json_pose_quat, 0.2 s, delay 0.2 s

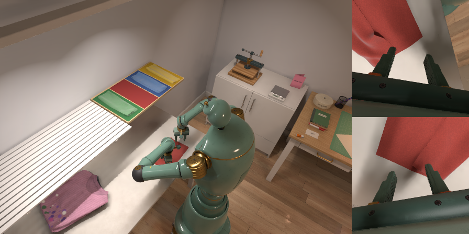R 389 -125 838, 0 0 -100, 71 71 -1, 55. L 336 124 861, 0 0 -100, -76 65 0, 55. Base. Camera -207 962 2302, 37 -61 -70, -81 -58 8
{"right": {"position": [0.389, -0.125, 0.838], "rotation": [0.001, -0.384, -0.923, 0.003], "gripper": 0.055}, "left": {"position": [0.336, 0.124, 0.861], "rotation": [0.001, -0.421, 0.907, -0.001], "gripper": 0.055}, "base": [0.000, 0.000, 0.000]}

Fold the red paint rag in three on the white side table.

{"right": {"position": [0.349, -0.146, 0.861], "rotation": [0.002, -0.384, -0.923, -0.002]}, "left": {"position": [0.336, 0.125, 0.861]}}
